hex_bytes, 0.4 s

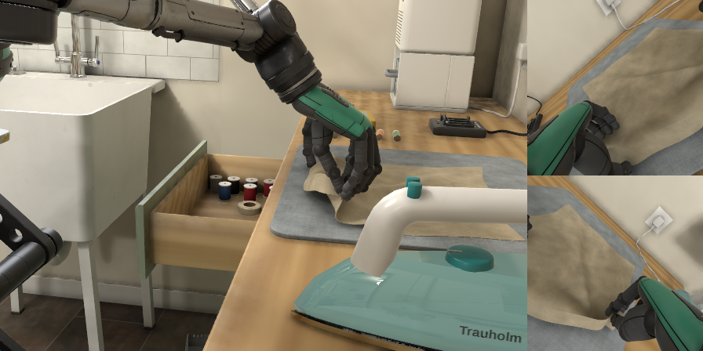R 107 244 730, 1 100 0, 100 -1 -6, 0, tips 11 49 121, 23 55 127, 5 62 124, -13 55 123, -28 54 109. L 127 277 953, 1 100 0, -99 1 15, 50, tips 15 -12 124, 21 -77 125, 4 -77 125, -13 -75 121, -28 -79 109. Camera 471, 1 31 95, 100 -3 0

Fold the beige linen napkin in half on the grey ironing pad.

8028008008008007FFFFF8008008008008008008008008008008008008008008007FA7D080C8008007FF9BA7F67DC7FC7FF831801800844801800852800800849800
